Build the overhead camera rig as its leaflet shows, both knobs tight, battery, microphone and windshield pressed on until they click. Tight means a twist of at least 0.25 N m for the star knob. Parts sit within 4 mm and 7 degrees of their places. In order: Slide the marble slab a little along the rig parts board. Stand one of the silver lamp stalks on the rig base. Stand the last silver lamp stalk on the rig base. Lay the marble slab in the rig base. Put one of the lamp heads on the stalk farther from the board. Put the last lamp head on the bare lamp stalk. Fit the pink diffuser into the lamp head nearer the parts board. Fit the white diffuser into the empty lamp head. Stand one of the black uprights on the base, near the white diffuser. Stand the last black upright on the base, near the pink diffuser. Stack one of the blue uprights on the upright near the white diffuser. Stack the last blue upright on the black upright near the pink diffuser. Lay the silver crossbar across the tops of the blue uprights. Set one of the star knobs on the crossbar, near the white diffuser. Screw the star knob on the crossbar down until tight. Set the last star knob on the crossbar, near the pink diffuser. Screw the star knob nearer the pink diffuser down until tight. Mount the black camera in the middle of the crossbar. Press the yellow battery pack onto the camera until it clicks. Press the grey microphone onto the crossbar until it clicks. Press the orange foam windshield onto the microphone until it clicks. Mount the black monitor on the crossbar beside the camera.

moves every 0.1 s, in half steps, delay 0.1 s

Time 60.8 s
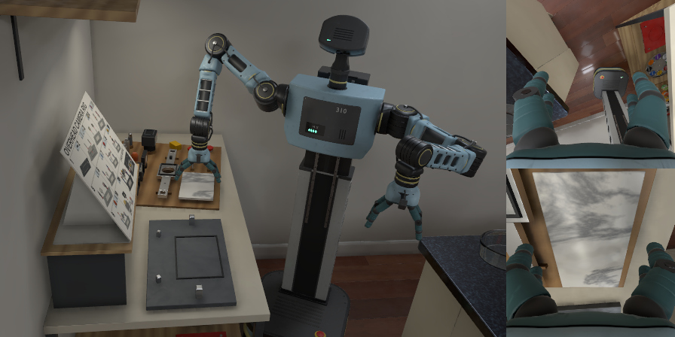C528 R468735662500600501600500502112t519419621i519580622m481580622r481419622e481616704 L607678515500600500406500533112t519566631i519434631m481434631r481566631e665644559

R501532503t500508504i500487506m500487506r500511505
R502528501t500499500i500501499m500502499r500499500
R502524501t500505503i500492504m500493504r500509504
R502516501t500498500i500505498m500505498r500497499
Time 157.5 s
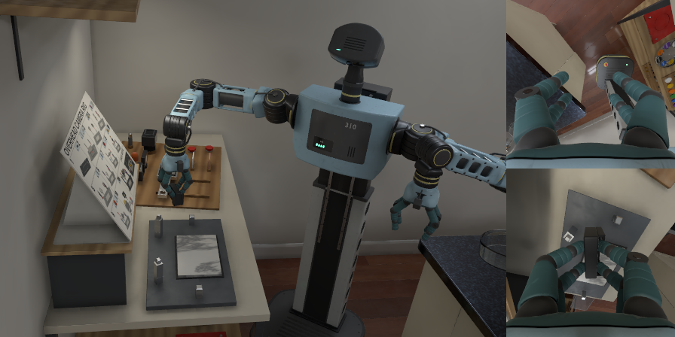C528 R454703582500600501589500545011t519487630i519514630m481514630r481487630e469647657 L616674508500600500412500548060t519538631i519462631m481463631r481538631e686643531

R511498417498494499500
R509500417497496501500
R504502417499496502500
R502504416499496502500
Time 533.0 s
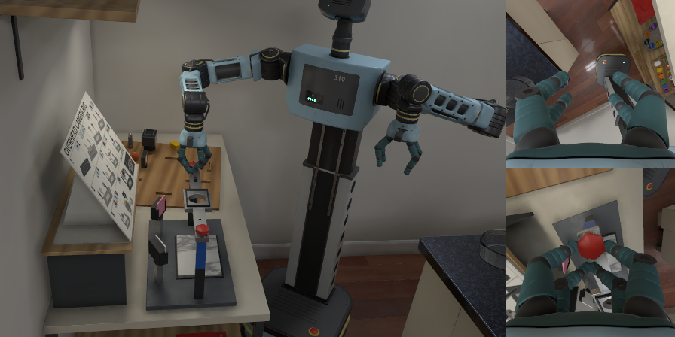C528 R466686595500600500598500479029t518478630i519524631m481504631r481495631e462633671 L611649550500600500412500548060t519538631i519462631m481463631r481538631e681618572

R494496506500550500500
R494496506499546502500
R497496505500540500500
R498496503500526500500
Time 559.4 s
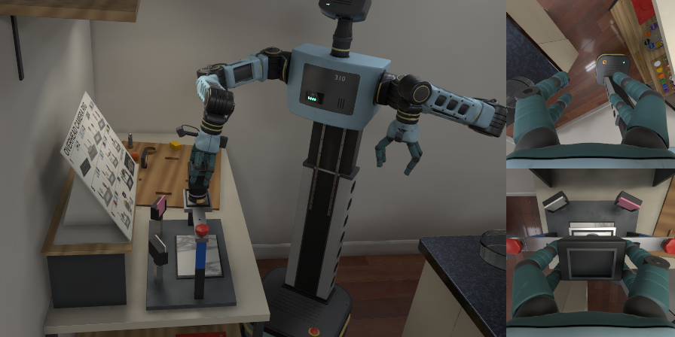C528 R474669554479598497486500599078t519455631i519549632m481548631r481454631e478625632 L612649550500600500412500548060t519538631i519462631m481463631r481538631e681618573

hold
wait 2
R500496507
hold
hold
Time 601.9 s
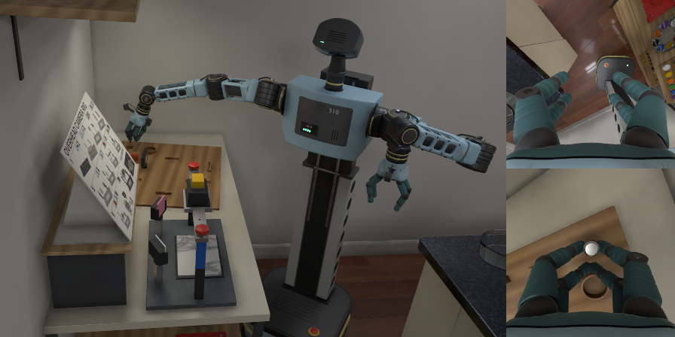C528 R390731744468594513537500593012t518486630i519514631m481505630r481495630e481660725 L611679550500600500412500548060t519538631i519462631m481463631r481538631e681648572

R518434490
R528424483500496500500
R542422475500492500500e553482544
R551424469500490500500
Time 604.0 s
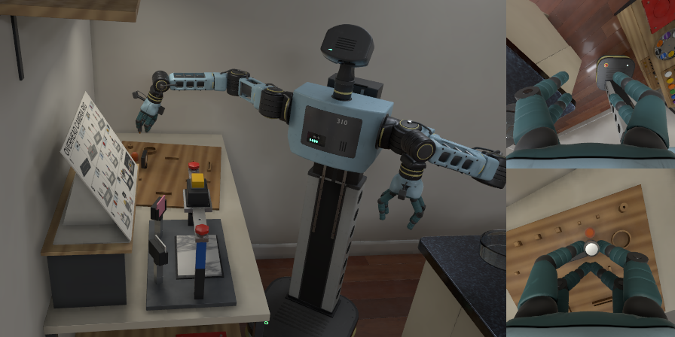C528 R407706712467594511528499596012t518487630i519514631m481505630r481495630e500653718 L615680527500600501412499548060t519538631i519462631m481463631r481538631e684648552

hold
hold
R499496490
hold
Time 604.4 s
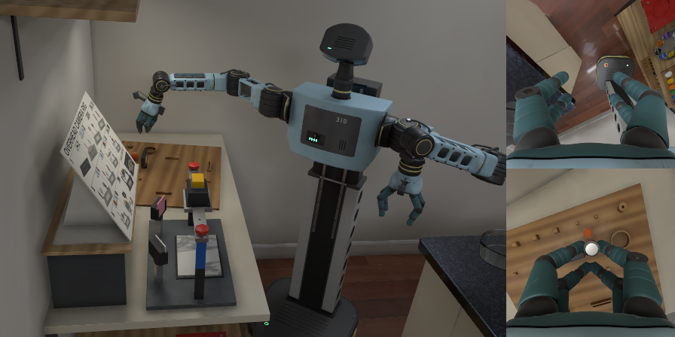C528 R406707715467594509528501596012t518487630i519514631m481505630r481495630e501653718 L614678531500600499412500548060t519538631i519462631m481463631r481538631e684648552

hold
hold
hold
Rt500514494i500475487
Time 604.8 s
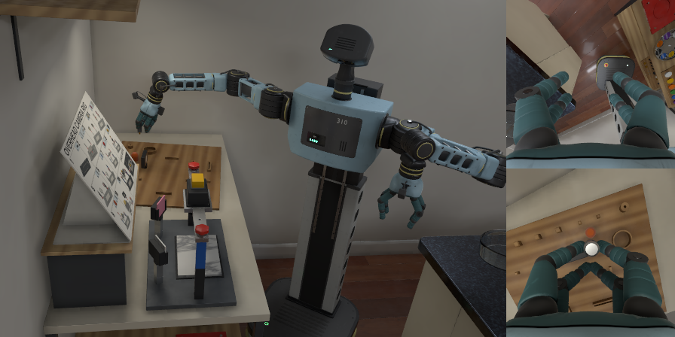C528 R406706714467594510528500596012t518487630i519514631m481505630r481495630e500653718 L615679529500600500412500548060t519538631i519462631m481463631r481538631e684648551

hold
hold
R507494490
R513488480500498500500
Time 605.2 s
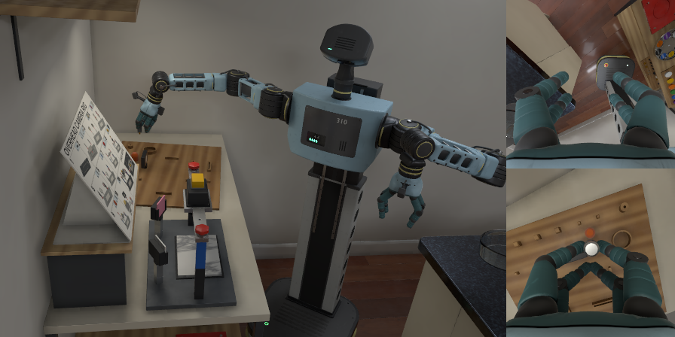C528 R406706714467594510528500596012t518486630i519514631m481505630r481495630e500653718 L614679529500600500412500548060t519538631i519462631m481463631r481538631e684648551

R520482463500494500500
R527474448500492500500
R535468432500490500500
R541462419500490500500e521494509
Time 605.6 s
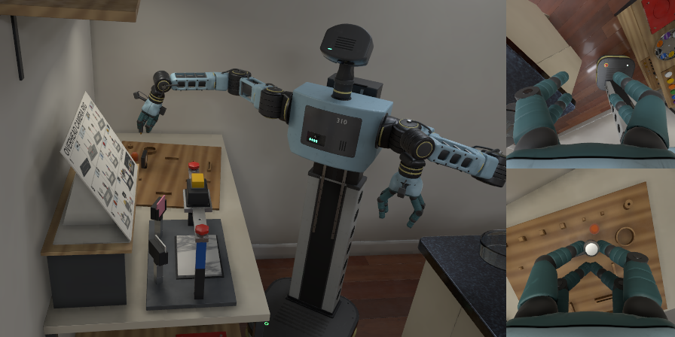C528 R409704709467594509526500597012t518486630i519514631m481505630r481495630e502652719 L614679529500600500412500548060t519538631i519462631m481463631r481538631e684648551

R546458408500488500500
R546454404498488499500
R547456402498486499500
R547456402498486499500e496494499
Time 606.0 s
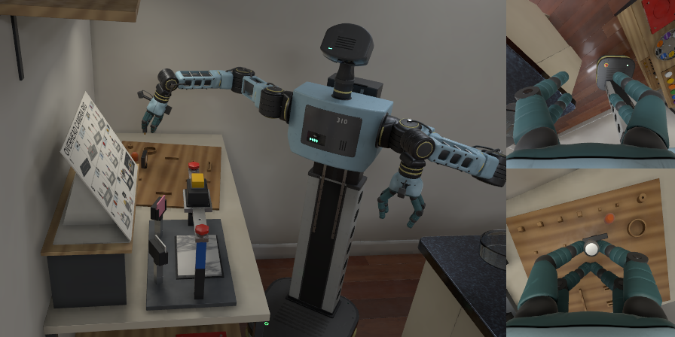C528 R416697694465594508520499598012t518487630i519514630m481505630r481495630e505650720 L614679529500600500412500548060t519538631i519462631m481463631r481538631e684647552

R547456402498486499500
R547456402498488499500
R546456404498488499500e477498492
R546458404498488499500
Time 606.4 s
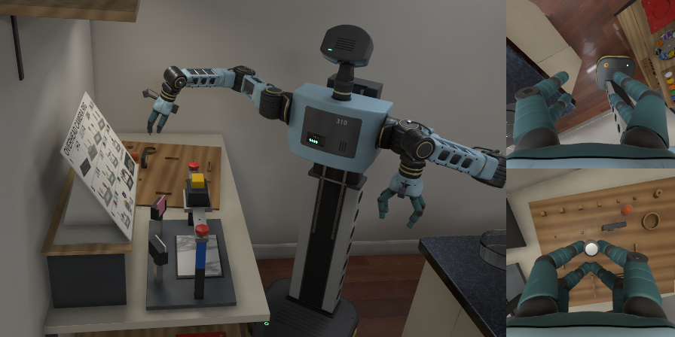C528 R423691680465594505513500599012t518487630i519514630m481505630r481495630e505649720 L614679529500600500412500548060t519538631i519462631m481463631r481538631e683648551

R546458404498486499500
R547460402500486500500
R550462401500486500500e454496475
R553464401499488497500
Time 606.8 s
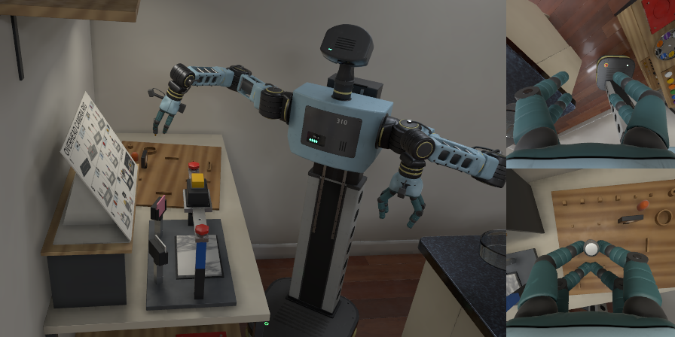C528 R431684664465594502506500600012t518487630i519514630m481505630r481495630e500648718 L614679529500600500412500548060t519538631i519462631m481463631r481538631e684648551

R555468402499488497500
R555470402498488499500
R556474400498490499500
R557476401498492499500
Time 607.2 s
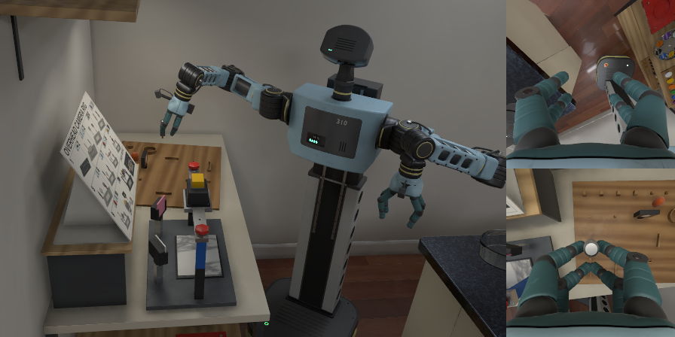C528 R441678645465594500498499600011t518487630i519514630m481505630r481495630e491647712 L614679529500600500412500548060t519538631i519462631m481463631r481538631e683648551

R559478402498492499500
R561482403500492500500
R561484403500492500500
R562488405500492500500
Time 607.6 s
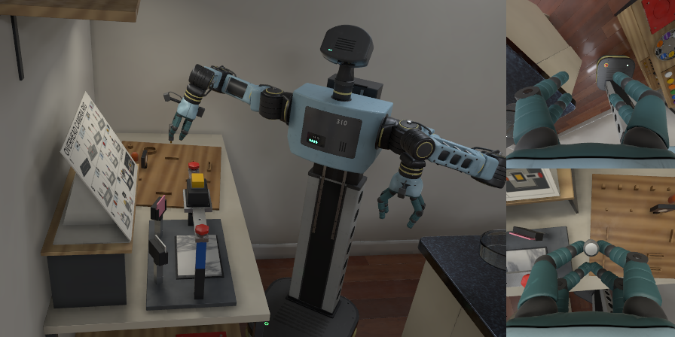C528 R451674628465594498493499600011t518487630i519514630m481505630r481495630e480646702 L614679529500600500412500548060t519538631i519462631m481463631r481538631e683648551

R563488403498492499500
R563488403498492499500e446498393
R563488403498492499500
R562490405498492499500
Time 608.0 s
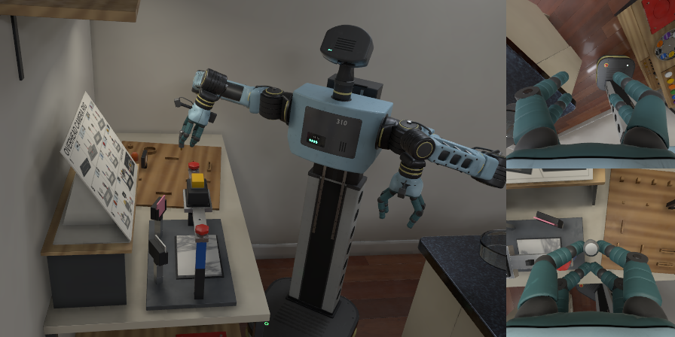C528 R461672612465594497489499599011t518487630i519514630m481505630r481495630e469646685 L614679529500600500412500548060t519538631i519462631m481463631r481538631e684648551

R566494407500492500500e471496383
R567498408498492499500
R569500409498492499500e491474394
R572502411498492499500e499460399
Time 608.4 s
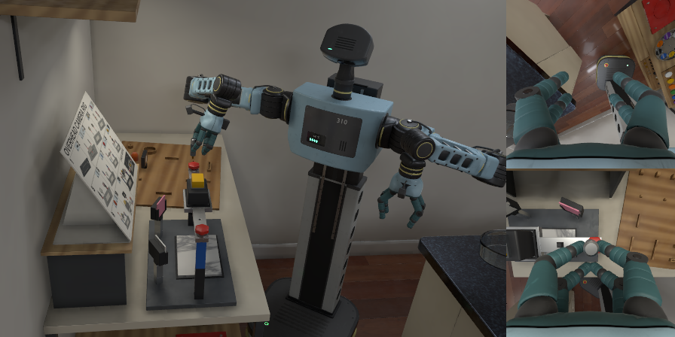C528 R472671596466594495484499599011t518487630i519514630m481505630r481495630e463645664 L615679529500600500412500548060t519538631i519462631m481463631r481538631e684648552

R574504412499492502500e508446403
R574506412499492502500e517438404
R568506411498492499500e527434408
R560506405498494499500e535440410
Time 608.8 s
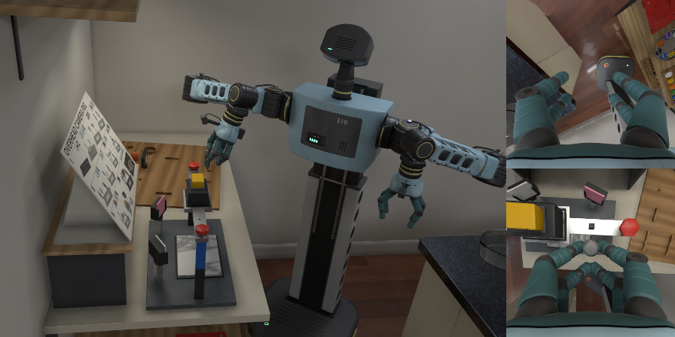C528 R485672580465594494480499598011t518487630i519514630m481505630r481495630e465637647 L615679529500600500412500548060t519538631i519462631m481463631r481538631e684648552

R547506399498494499500
R536506394
R522506390496496499500
R511508388496496499500
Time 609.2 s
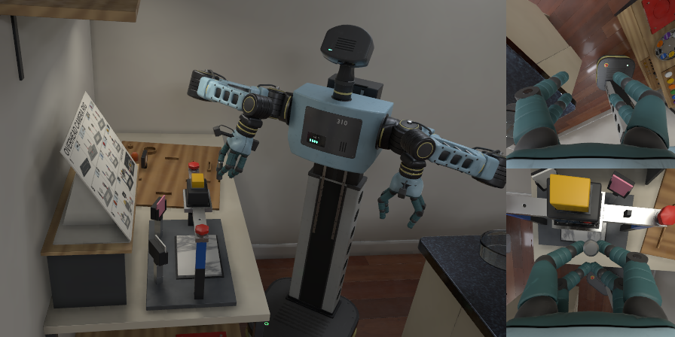C528 R494673563466594494477498597011t518487630i519514630m481505630r481495630e471629631 L615679529500600500412500548060t519538631i519462631m481463631r481538631e684648552

R502506387496494499500
R496506390
R478506398497496501500
R458510411
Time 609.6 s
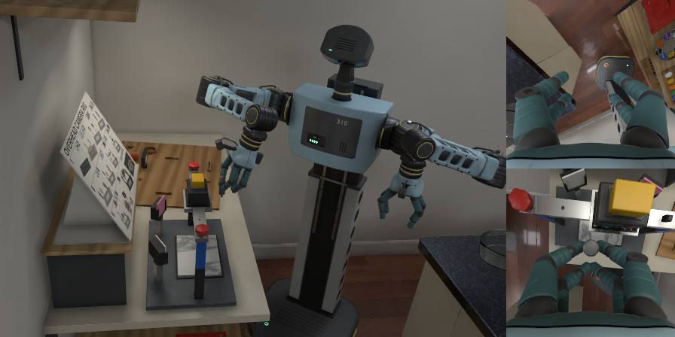C528 R496674544466594493475498597011t518487630i519514630m481505630r481495630e480630616 L615679529500600500412500548060t519538631i519462631m481463631r481538631e684648552

R440512435499498502500
R432510458499498502500
R438510478
R450506489499498502500
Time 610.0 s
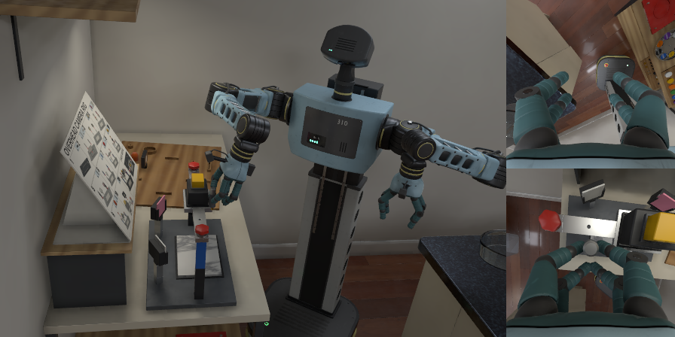C528 R488676531466594494474497597011t518487630i519514630m481505630r481495630e487632608 L615679529500600500412500548060t519538631i519462631m481463631r481538631e684648552

R469504496t500513495i499475486
R484500499
hold
hold
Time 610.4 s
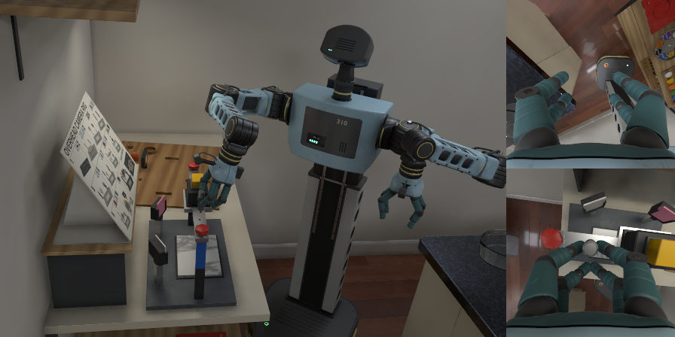C528 R482677529465594493474497596011t518486630i519514630m481505630r481495630e487632607 L615679529500600500412500548060t519538631i519462631m481463631r481538631e684648552

hold
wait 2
R499500504
R498500506
hold
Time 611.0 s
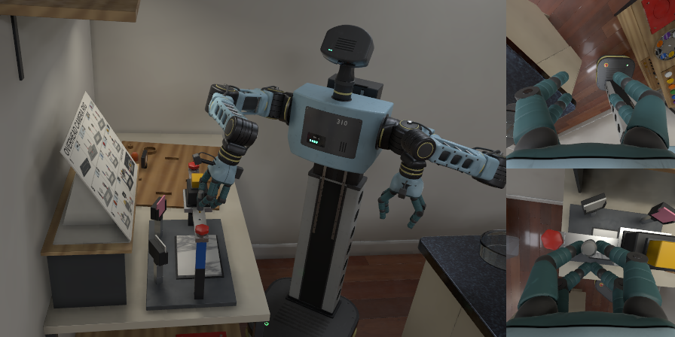C528 R482677528465594493474497596011t518486630i519513630m481505630r481495630e487633608 L615679529500600500412500548060t519538631i519462631m481463631r481538631e684648552

hold
Rt500514494i499476487
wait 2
Rt500522489i499466478m500468476r500532477
Rt501527484i499460470m500462467r500538468
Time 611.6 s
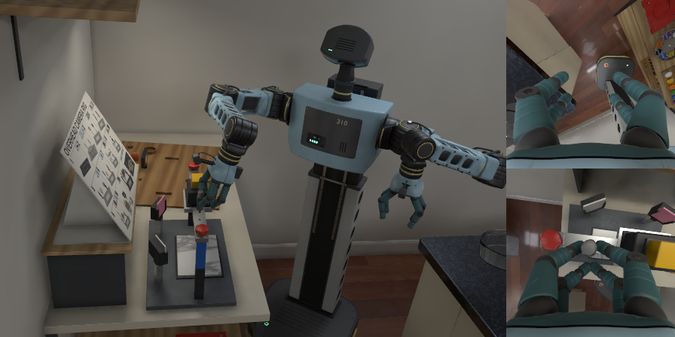C528 R482677529465594493474497596011t518486630i519513630m481505630r481495630e486633608 L615679529500600500412500548060t519538631i519462631m481463631r481538631e684648552

Rt501528484i499460469m500462466r500538467
hold
hold
hold
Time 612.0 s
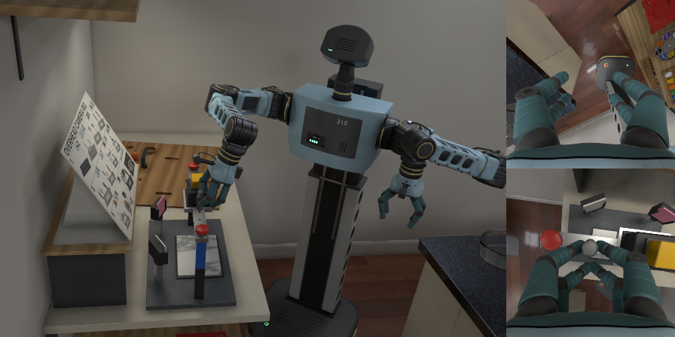C528 R482677529465594493474497596010t519487630i519513630m481505630r481495630e486633608 L615679529500600500412500548060t519538631i519462631m481463631r481538631e684648552

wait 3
R501504503498500499500
R501510503
R499514504497500498500
R499516504
R499516504498500496500
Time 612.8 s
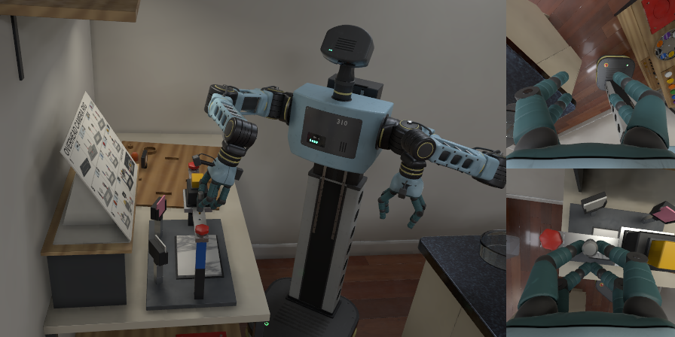C528 R482678529466594492474498596010t519487630i519513630m481505630r481495630e486633608 L615679529500600500412500548060t519538631i519462631m481463631r481538631e684648552

R502516504
hold
hold
R499500504
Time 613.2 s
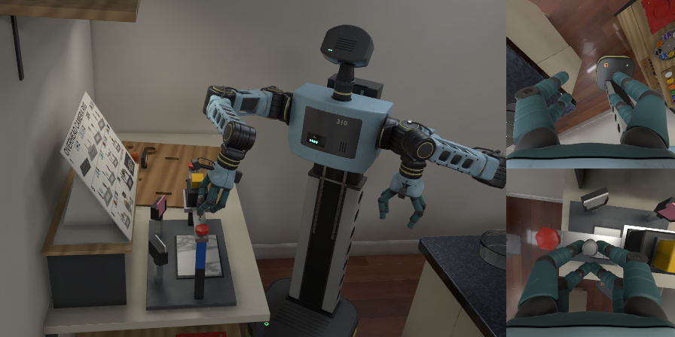C528 R482681529467594491474500596010t519487630i519513630m481505630r481495630e485634609 L615679529500600500412500548060t519538631i519462631m481463631r481538631e684648552

hold
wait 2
R499502502
R498504503
R498506503
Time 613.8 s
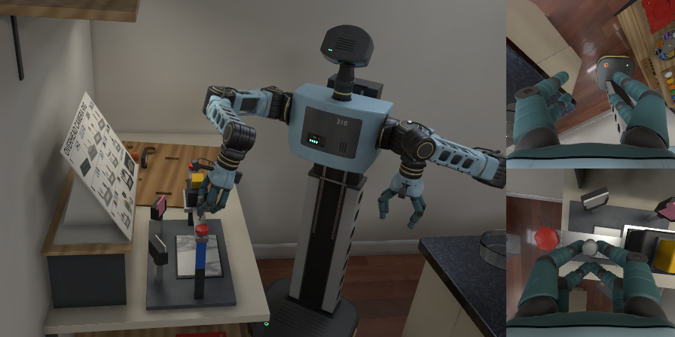C528 R482682529467594491474500596010t519487630i519513630m481505630r481495630e485635609 L615679529500600500412500548060t519538631i519462631m481463631r481538631e684648552

R499508504
R499508504
R501508503
R501506503
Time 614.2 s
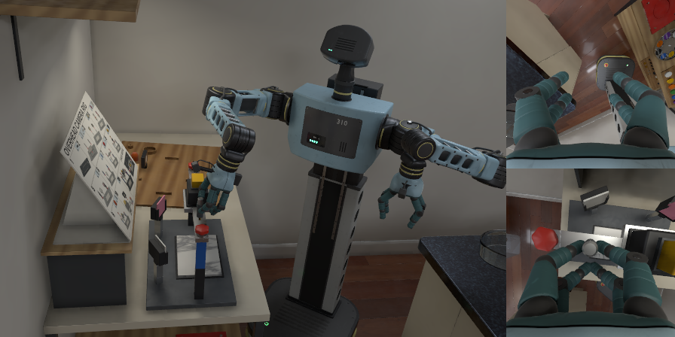C528 R482683529467594491473500596010t519487630i519513630m481505630r481495630e484635609 L615679529500600500412500548060t519538631i519462631m481463631r481538631e684648552

R501506503
R499506504
R499506504
R499504504
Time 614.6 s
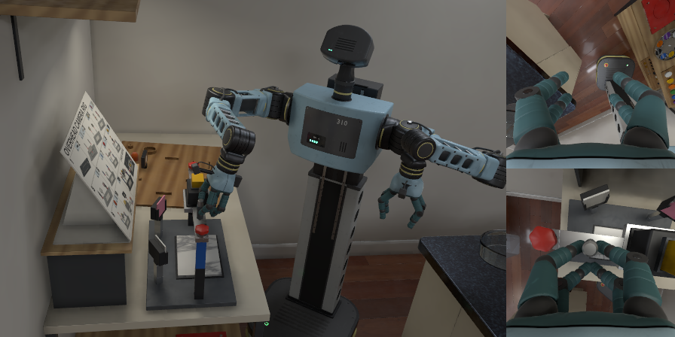C528 R482684529467594492473499596010t519487630i519513630m481505630r481495630e484636609 L615679529500600500412500548060t519538631i519462631m481463631r481538631e684648552

hold
hold
Rt499527485i501460469
Ri501460469
Ri501460469
